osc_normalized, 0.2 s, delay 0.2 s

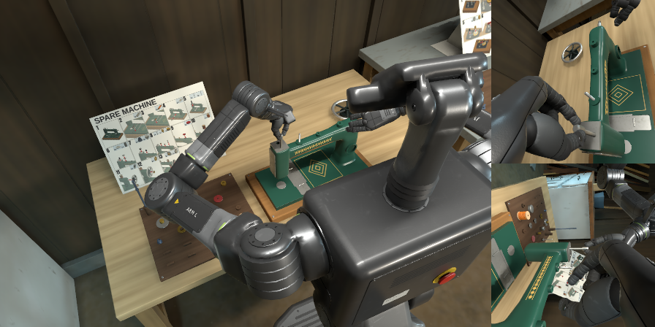R 399 -213 281, 66 32 -68, -27 94 19, 10, tips 15 29 124, 15 64 125, 6 43 75, -10 40 66, -22 39 59. L 455 -3 292, 0 0 -100, -50 86 0, 1, tips 16 -35 124, 16 -57 125, 7 -45 62, -10 -43 56, -22 -42 50. Base. Camera -245 318 1036, 64 -18 -75, -36 -93 -8

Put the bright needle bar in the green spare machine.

[0.000, 0.000, 0.000, 0.000, 0.000, 0.000, 0.79, 0.000, 0.000, 0.000, 0.000, 0.000, 0.000, 0.000, 0.000, 0.000, 0.000, 0.000, 0.000, 0.000, 0.000, 0.000, 0.000, 0.001, -0.029, 0.000, 0.000, 0.000, 1.00, 0.000, 0.000, 0.000, 0.000, 0.000, 0.000, 0.000, 0.000, 0.000, 0.000, 0.000, 0.000, 0.000, 0.000, 0.000, 0.000, 0.000, 0.000]
